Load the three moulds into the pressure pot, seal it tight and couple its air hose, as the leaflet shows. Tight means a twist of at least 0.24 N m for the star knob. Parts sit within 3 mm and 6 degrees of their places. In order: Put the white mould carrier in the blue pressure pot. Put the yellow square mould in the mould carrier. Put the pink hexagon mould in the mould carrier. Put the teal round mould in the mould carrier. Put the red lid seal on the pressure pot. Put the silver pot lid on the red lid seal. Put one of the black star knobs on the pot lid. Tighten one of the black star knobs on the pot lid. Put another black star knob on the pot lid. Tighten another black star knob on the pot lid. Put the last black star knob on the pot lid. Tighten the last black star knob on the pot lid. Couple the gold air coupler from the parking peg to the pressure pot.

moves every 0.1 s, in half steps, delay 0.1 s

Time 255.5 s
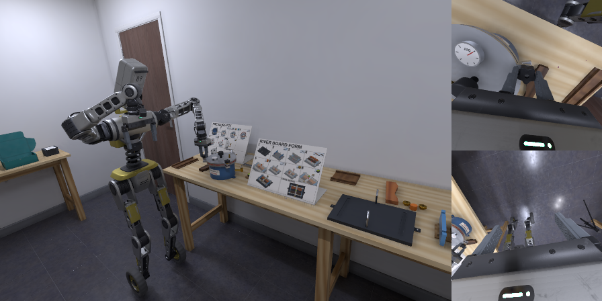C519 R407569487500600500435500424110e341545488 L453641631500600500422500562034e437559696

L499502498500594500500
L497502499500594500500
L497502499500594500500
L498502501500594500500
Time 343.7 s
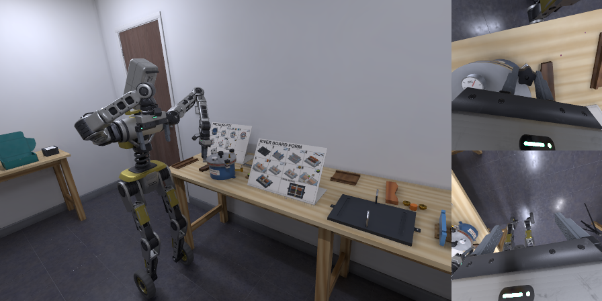C519 R422569481500600500435500424110e358545483 L452642630484599493459500591033e449541687

L500500500500508500500
L500500500500512500500
L500500500500516500500
L500500500500516500500
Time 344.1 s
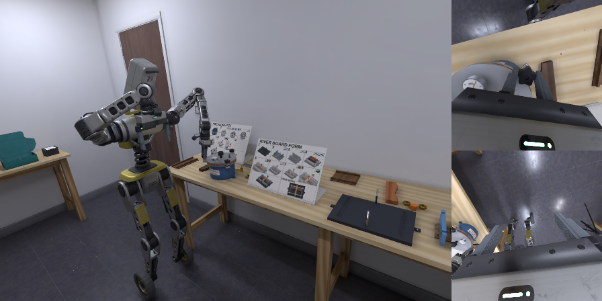C519 R422569481500600500435500424110e358545483 L452642630484598494462500593033e449541687

L500500500500518500500
L500500500500518500500
L500500500500516500500
L500500500500516500500
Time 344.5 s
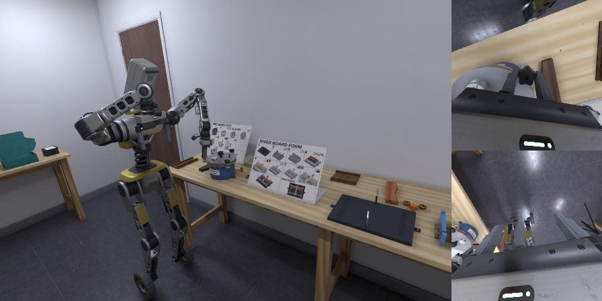C519 R422569481500600500435500424110e358545483 L452642630483598495470500595034e449542687

hold
hold
hold
L500500500500512500500
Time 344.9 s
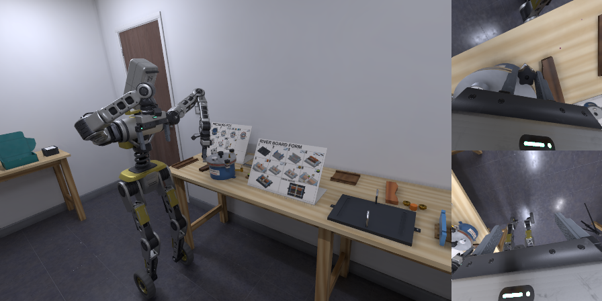C519 R422569481500600500435500424110e358545483 L452642631483598496475500597034e450542687

L500500500500520500500
L500500500500522500500
L500500500500522500500
L500500500500522500500
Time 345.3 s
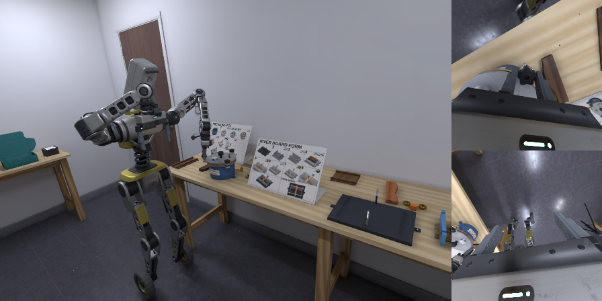C519 R422569481500600500435500424110e358545483 L452642631483598498484500599035e450543687

L500500500500522500500
L500500500500522500500
L498500501500520500500
L498500501500520500500
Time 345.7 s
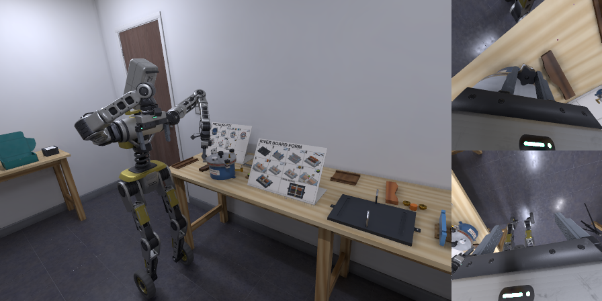C519 R422569481500600500435500424110e358545483 L452642631483598500501500600035e451545687

L500500500500520500500
L500500500500520500500
L500500500500518500500
L500500500500512500500
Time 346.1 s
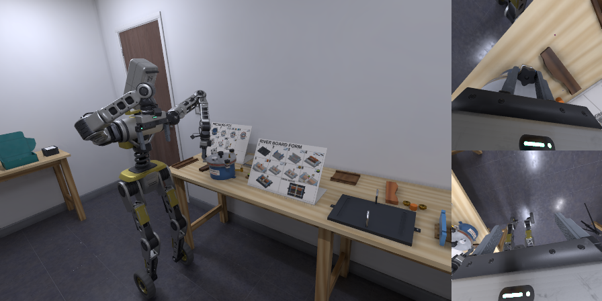C519 R422568481500600500435500424110e358545483 L452642631483598503515500599034e452546687

hold
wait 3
L500500500500502500500
L500500500500504500500
hold
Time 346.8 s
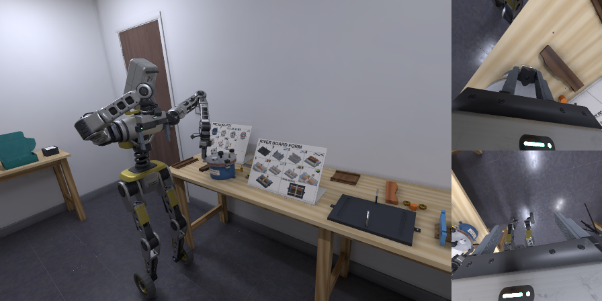C519 R422569481500600500435500424110e358545483 L452642631483598503519500598033e452547687

L502500499500504500500
L500500500500504500500
L500500500500506500500
hold
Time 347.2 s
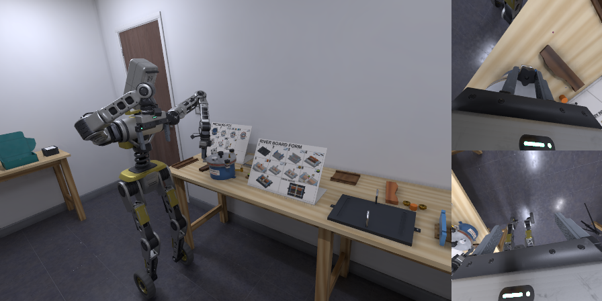C519 R422569481500600500435500424110e358545483 L452642631483598504520500598033e452547687

hold
L500500500500506500500
hold
L500500500500506500500
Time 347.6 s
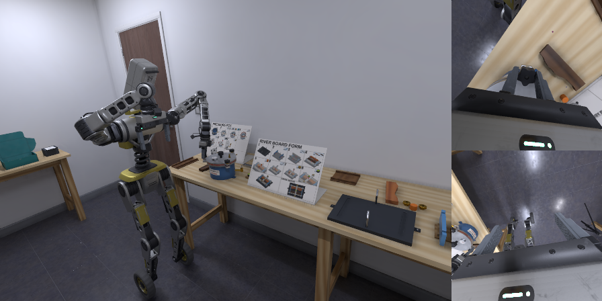C519 R422569481500600500435500424110e358545483 L452642631483598504521500598033e452547687

hold
hold
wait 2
L499500498500506500500
hold
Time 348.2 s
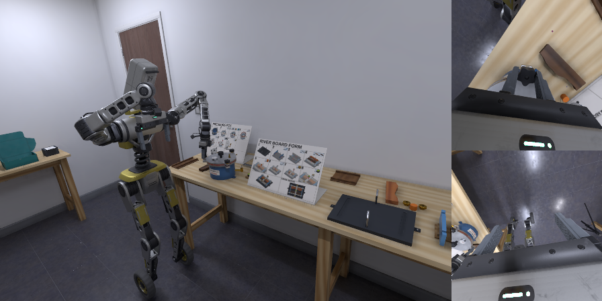C519 R422569481500600500435500424110e358545483 L452642631483599504523500597033e452547687

L500500500500506500500
hold
L500500500500506500500
L500500500500508500500
hold
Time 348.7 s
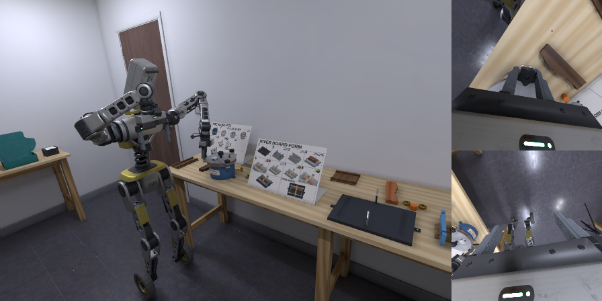C519 R422569481500600500435500424110e358545483 L452642631483599504524500597033e452547687

hold
L500500500500508500500
hold
hold
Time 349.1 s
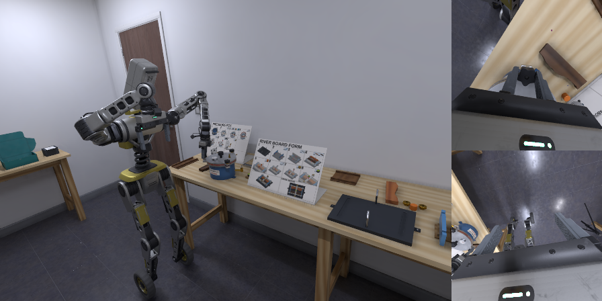C519 R422569481500600500435500424110e358545483 L452642631483599505526500597033e452547687

hold
L500500500500506500517
hold
hold
hold
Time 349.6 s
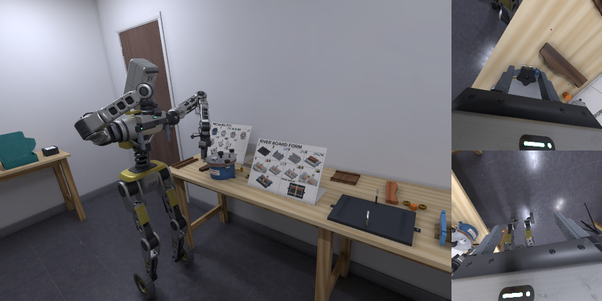C519 R422569481500600500435500424110e358545483 L452642631484599505528500596050e453548687

hold
hold
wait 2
L502484499
L508464498
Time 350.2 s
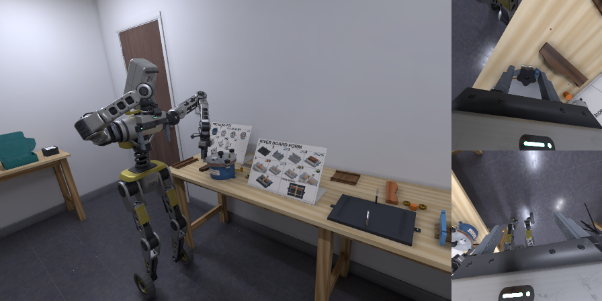C519 R422569481500600500435500424110e358545483 L452642631483598505528500596050e452547687

L516446496
L524438489
L540452473498502497500
L552472457497504490500
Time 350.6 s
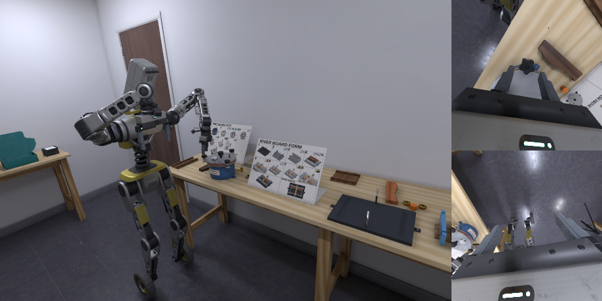C519 R422569481500600500435500424110e358545483 L456630629484599505529500596050e449543688

L545488458497502490500
L536494466499502494500
L531496469499502494500
L530496472499502494500e525546488
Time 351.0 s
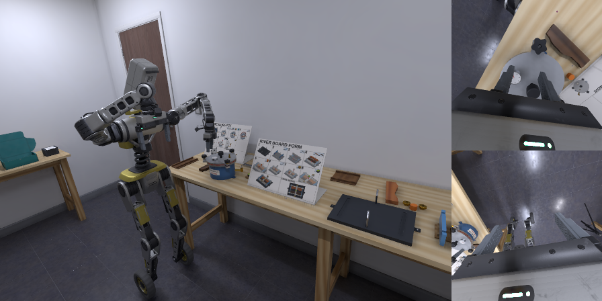C519 R422569481500600500435500424110e358545483 L466627620490599504531500595050e457556686

L536498470497502495500e522490474
L540502466497502495500
L545502461499502494500
L552506454497502495500
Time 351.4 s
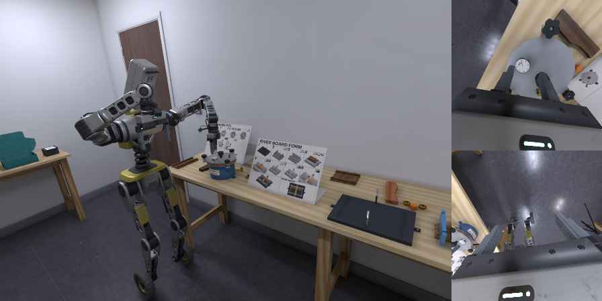C519 R422569481500600500435500424110e358546483 L473627615494600502532500595050e460553681

L561512445497502495500
L559514446497502495500
L550512451497500495500
L541508463497500495500
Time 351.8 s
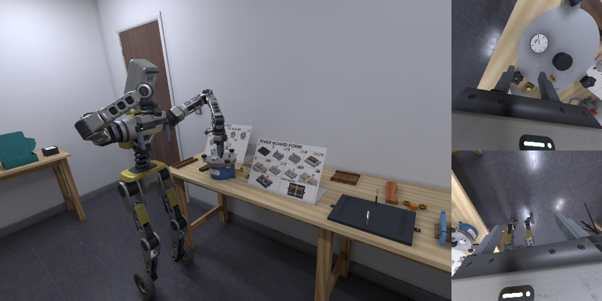C519 R422569481500600500435500424110e358546483 L486630602498600501533499594050e469542662

L531506473
L519504485
hold
hold
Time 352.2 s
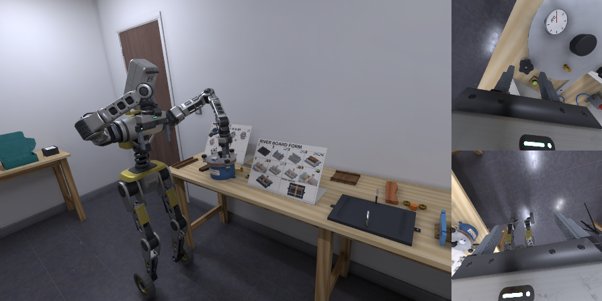C519 R422569481500600500435500424110e358546483 L492631597500600501533500594050e470542657

hold
L500500500
L500502500500502500497
L500510500500506500500
